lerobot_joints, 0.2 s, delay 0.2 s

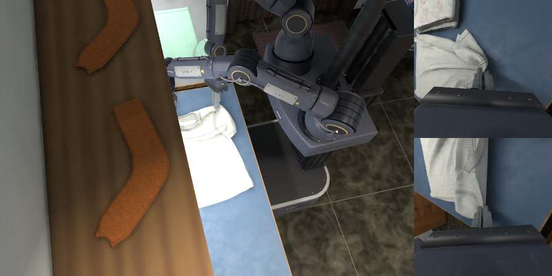R joints 29 56 20 123 -26 3 -3, 366 -90 41, 8 57 -82, 20 -81 -55, 2. L joints -38 95 -19 38 -26 71 59, 586 -60 43, 17 46 -87, 23 -88 -41, 4. Torso joints 578. Base. Camera 714 683 1450, -17 -41 -90, -96 27 7
{"right_j1.pos": 29.0, "right_j2.pos": 56.5, "right_j3.pos": 20.0, "right_j4.pos": 122.6, "right_j5.pos": -25.9, "right_j6.pos": 2.9, "right_j7.pos": -2.7, "right_grip.pos": 2, "left_j1.pos": -38.3, "left_j2.pos": 94.7, "left_j3.pos": -19.4, "left_j4.pos": 37.7, "left_j5.pos": -25.8, "left_j6.pos": 70.8, "left_j7.pos": 59.5, "left_grip.pos": 4, "t1.pos": 578.0, "forward.pos": 0.0, "left.pos": 0.0, "turn_left.pos": 0.0}

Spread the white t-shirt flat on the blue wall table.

{"right_j1.pos": 34.5, "right_j2.pos": 60.3, "right_j3.pos": 21.6, "right_j4.pos": 119.8, "right_j5.pos": -28.5, "right_j6.pos": 5.2, "right_j7.pos": -6.2, "right_grip.pos": 0, "left_j1.pos": -37.1, "left_j2.pos": 102.9, "left_j3.pos": -20.0, "left_j4.pos": 24.8, "left_j5.pos": -25.9, "left_j6.pos": 77.8, "left_j7.pos": 58.9, "left_grip.pos": 0, "t1.pos": 578.1, "forward.pos": 0.0, "left.pos": -0.1, "turn_left.pos": 0.0}
